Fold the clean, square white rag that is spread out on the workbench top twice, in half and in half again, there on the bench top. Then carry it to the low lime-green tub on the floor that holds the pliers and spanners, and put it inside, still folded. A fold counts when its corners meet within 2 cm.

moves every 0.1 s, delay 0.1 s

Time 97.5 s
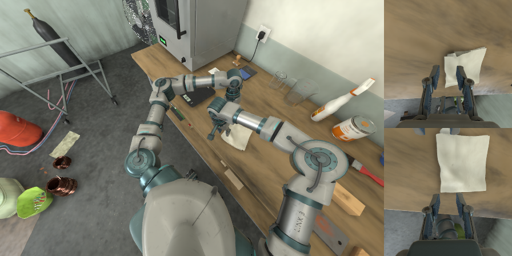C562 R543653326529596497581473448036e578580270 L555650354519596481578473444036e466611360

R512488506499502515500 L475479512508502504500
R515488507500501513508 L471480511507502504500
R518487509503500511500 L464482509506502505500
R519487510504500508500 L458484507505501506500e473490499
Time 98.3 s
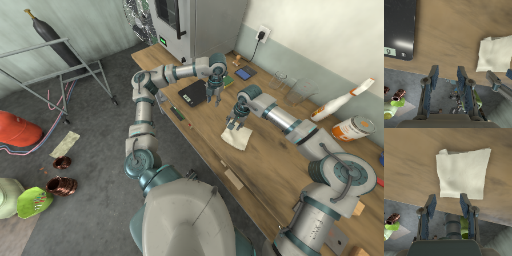C562 R554645333500600499584499446050e593584263 L526636364505600498578495437039e446603360

L473494502502500504500e483502497
L480496501e487500497
R500499498500500500497 L489498500e493499498
L497498499500500501500e500500500
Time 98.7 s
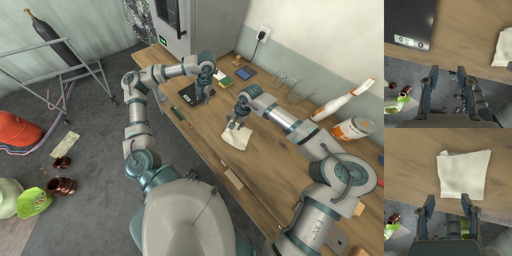C562 R554645333500600500584500446055e593584263 L513634365501600501578500437039e437602358

Le503502501
hold
hold
hold
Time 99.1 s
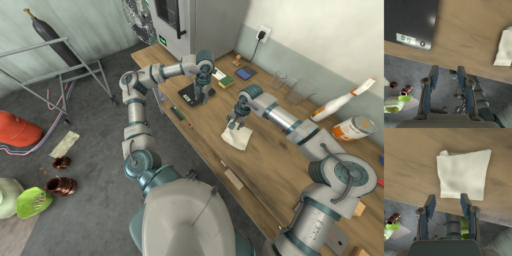C562 R554645333500600500584500446052e593584263 L512634365500600500578500437039e437602357

L512501504499499501504
L525504509497498502500
L534507513496497503500
L538510516496497503506
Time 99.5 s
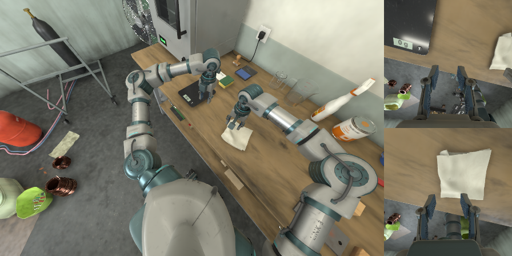C562 R554645333500600500584500446052e593584263 L520635368498600497579500439039e443602359

Re498503503 L542511516496496503500e547493501
L545510514496496503508e553491498
L546509509497496503500
L546512502497496503500
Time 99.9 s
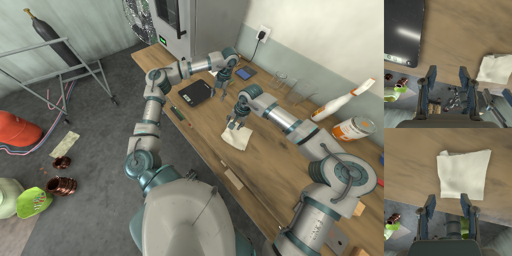C562 R554645333500600500584500446052e593585263 L538641376493599489583500444047e464600359

L545514495497496503500
L544514489497496503500
L542515484497496503500
L540514482497496503500
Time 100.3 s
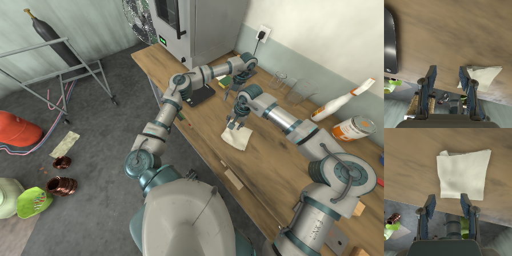C562 R554645333500600500584500446052e593585263 L558648374488598482586501449047e488602354

L536514483497497502500
L531513486498497502500
L525511489499498502500
L518507490499499501500
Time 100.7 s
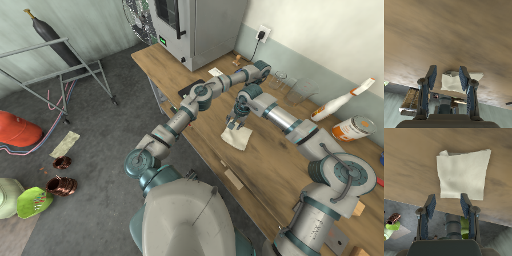C562 R554645333500600500584500446052e592584263 L572654368484596476588503453047e509606343

L508503492500499500500
L501500495
hold
hold
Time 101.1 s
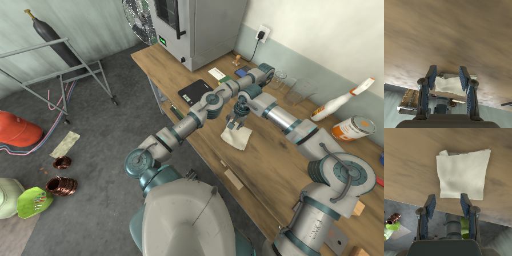C562 R553645333500600500584500446052e592585263 L576656367484595475589503454047e519607334

R500499499
hold
L494496498501501500500
R500499499 L487491498502501499500
R500500499 L482487499503502497500
